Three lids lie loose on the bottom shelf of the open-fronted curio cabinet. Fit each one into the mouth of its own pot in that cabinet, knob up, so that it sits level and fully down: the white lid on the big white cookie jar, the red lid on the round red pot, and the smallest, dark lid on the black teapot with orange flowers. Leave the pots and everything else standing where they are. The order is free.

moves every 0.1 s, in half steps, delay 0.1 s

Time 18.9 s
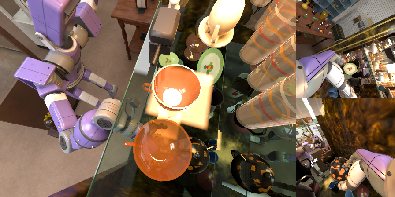C569 R514624262572565523531499405033t515513624i515580625m506543574r490540566e420646260 L465583405551500414422459453096t515512623i521394624m504394625r487393622e423618492

R405494496498498507500
R404494494499500509500
R404494494500500508500e432490475
R401494493500500508500e424484477
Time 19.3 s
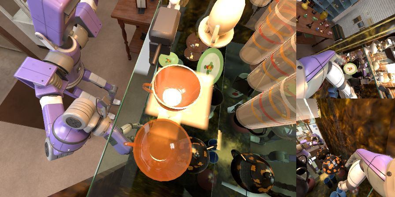C569 R493623261569569522532499405033t515513624i515580625m506543574r490540566e407647253 L465583405551500414422459453096t515512623i521394624m504394625r487393622e423618492

R406494493499498509500
R419494494498498507500
R434496495
R453496498501500504500
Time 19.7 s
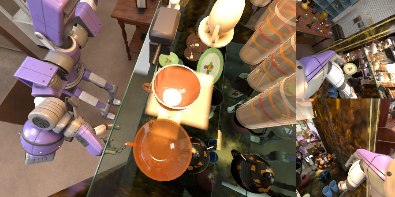C569 R473622260565572522532499405033t515513624i515580625m506543574r490540566e390644249 L465583405551500414422459453096t515512623i521394624m504394625r487393622e423618492

R470498499
R487500498
hold
hold
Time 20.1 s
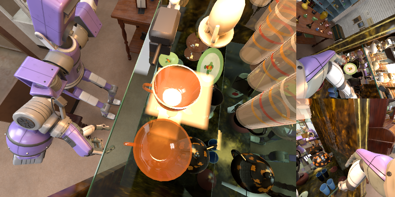C569 R466621260564573522532500405033t515513624i515580625m506543574r490540566e383643248 L465583405551500414422459453096t515512623i521394624m504394625r487393622e423618492

hold
R502502499 L500502500
R502510499499500503500e508512500 L502510499e498508501
R502520499e515526500 L502520499e498518501
R502530499e512536498 L502528499e497528499
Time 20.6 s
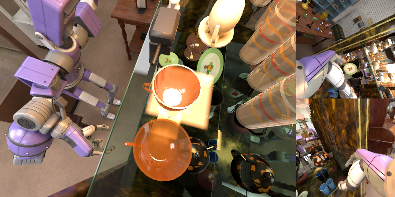C569 R466622260564574522532500405033t515513624i515580625m506543574r490540566e383644248 L465584405551500414422459453096t515512623i521394624m504394625r487393622e422619492

R500536500e510544499 L502534499501500502500e499536498
R500542500e510550499 L500542500e502542499
R500548500e501550497 L500550500e503548501
R500554500e493548498 L502554499e505552503
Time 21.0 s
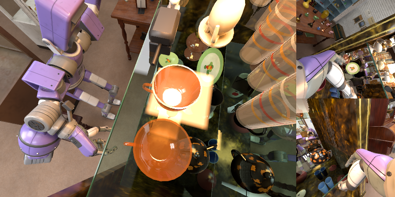C569 R466631259563574522532500405033t515513624i515580625m506543574r490540566e386653248 L465592404551501414422458453096t515512623i521394624m504394625r487393622e423626492

R500552500e497548499 L500550500e504550501
R500544500e504546499 L500544500e504544499
R500546500e504546499 L500546500e504544501
R500538500e504540499 L500538500e502538499
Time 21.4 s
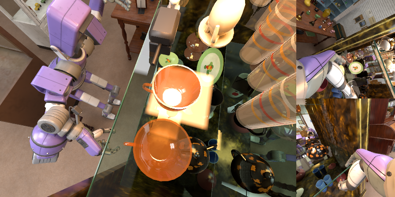C569 R466642259563574521532500405033t515513624i515580625m506543574r490540566e385664248 L465603404551501414422458453096t515512623i521394624m504394625r487393622e424637492

R500536500e504538499 L500536500e504538499
R500542500e501542497 L500540500e506542498
R502546499e501544497 L502544499e506546500
R502544499e501544497 L502544499e506544498
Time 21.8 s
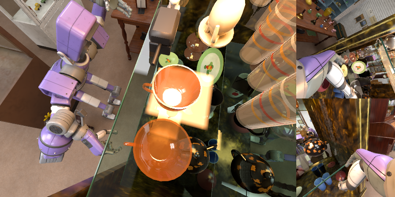C569 R466651260563574522532500405033t515513624i515580625m506543574r490540566e385673247 L465613404551501414422458453096t515512623i521394624m504394625r487393622e425646492

R500544500e503544497 L500546500e506544498
R500538500e506542498 L500540500e504542499
R500542500e506542498 L500540500e506542498
R499542498e503544497 L500542500e508542498
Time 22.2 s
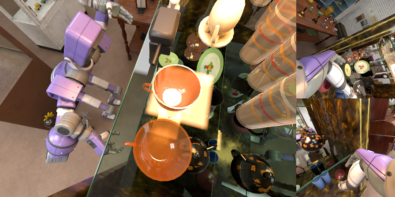C569 R466660260564574521532500405033t515513624i515580625m506543574r490540566e386682247 L466622404551501414422458453096t515512623i521394624m504394625r487393622e426656492

R499542498e501542497 L500540500e506542498
R500542500e501540497 L500542500e506544498
R501542502e503542497 L500542500e508544498
R500540500e505542496 L500540500e508542498
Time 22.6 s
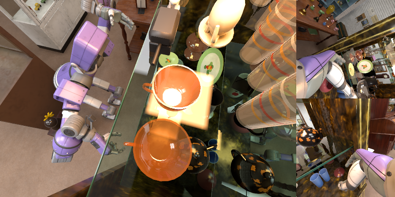C569 R466670259564574521532500405033t515513624i515580625m506543574r490540566e387692246 L466632404551501414422458453096t515512623i521394624m504394625r487393622e427666491

R500538500e503540497 L500538500e506540498
R498534501e503536497 L498536501e503538497
R498534501e503536497 L498534501e503538497
R498532501e503536497 L498532501e503538495
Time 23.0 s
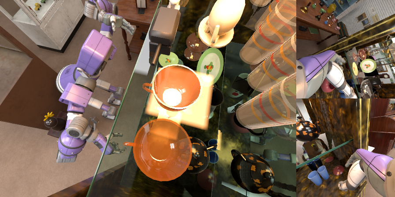C569 R466678259564574521532500405033t515513624i515580625m506543574r490540566e387701245 L465640404551501414422458453096t515512623i521394624m504394625r487393622e429675491

R498522501e505528496 L498524501499500498500e499532496
R497514499e499516498 L496514501e497522497
R498506501e491504499
hold
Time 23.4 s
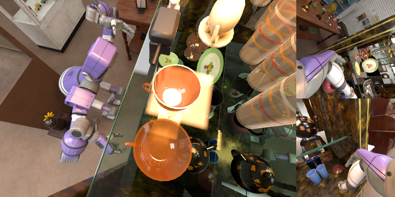C569 R466684260564574521532500405033t515513624i515580625m506543574r490540566e388707245 L465645405551500414422459453096t515512623i521394624m504394625r487393622e428682490

hold
R502502499
hold
R500502500501500497500
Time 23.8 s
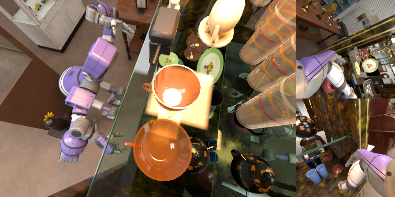C569 R466684260564574521532500405033t515513624i515580625m506543574r490540566e387706245 L465645405551500414422459453096t515512623i521394624m504394625r487393622e428682490

R504508507503502497500
R510516514506504498500e494498500
R525530521511508496500e494496500
R539544526515514493500e504502499
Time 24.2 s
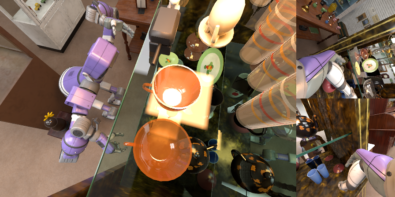C569 R467685261565573522531502405033t515513624i515580625m506543574r490540566e387706245 L465645405551500414422459453096t515512623i521394624m504394625r487393622e429682490

R553556523514520491500e527514498
R566566517514522490500e552534501
R573568505507524489500e566546505
R577568491502526493500
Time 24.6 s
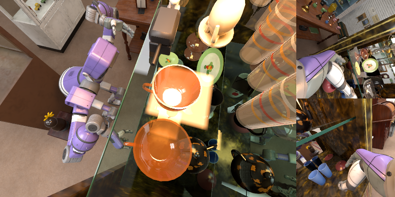C569 R478697266572566520518511402033t515513624i515580625m506543574r490540566e393710245 L465645405551500414422459453096t515512623i521394624m504394625r487393622e428682490

R575564479496526495500
R573564471492528496500
R570564462491530499500
R567564454490532501500
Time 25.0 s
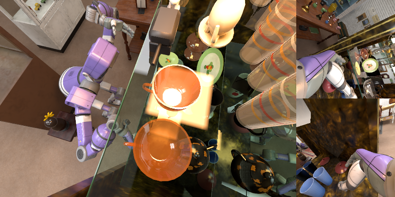C569 R495711261578563505499509400033t515513624i515580625m506543574r490540566e408720248 L465645405551500414422459453096t515512623i521394624m504394625r487393622e428682490

R562560450492532502500
R560556444494534502500e554522525
R559554440496534501500e554516527
R556554439498536501500
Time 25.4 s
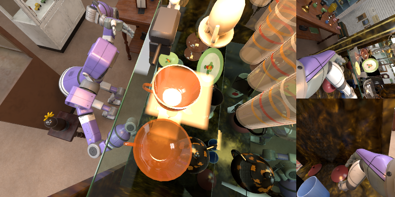C569 R509725249575564483474504403033t515513624i515580625m506543574r490540566e420727253 L465645405551500414422459453096t515512623i521394624m504394625r487393622e428682490

R552552438501536502500
R550550438502534506500
R542542447500528506500
R534536454500524506500
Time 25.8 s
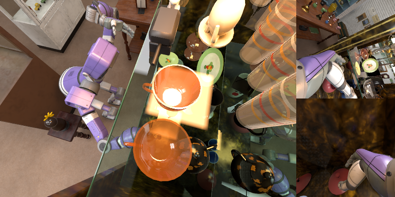C569 R521736235567565464451503413033t515513624i515580625m506543574r490540566e433730261 L465645405551500414422459453096t515512623i521394624m504394625r487393622e428682490

R522522468499516504500
R512514479499510503500
R505508488
hold
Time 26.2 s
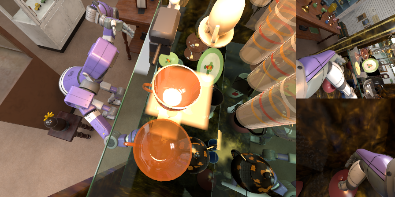C569 R527742228559567456440501420033t515513624i515580625m506543574r490540566e442730267 L465645405551500414422459453096t515512623i521394624m504394625r487393622e428682490

hold
hold
hold
R503506497
R506512494
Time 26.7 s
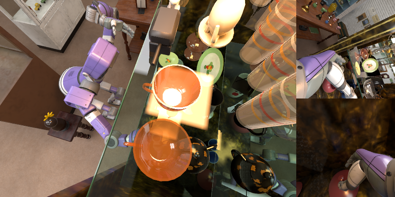C569 R527742227559567455439501421033t515513624i515580625m506543574r490540566e442730267 L465645405551500414422459453096t515512623i521394624m504394625r487393622e429682490

R509522489
R512528486
R514532485
R512530486
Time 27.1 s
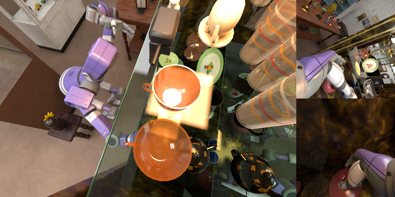C569 R529747225559567455439501421033t515513624i515580625m506543574r490540566e443730268 L465645405551500414422459453096t515512623i521394624m504394625r487393622e428682490

R509522489
R506514494
R503508497
hold
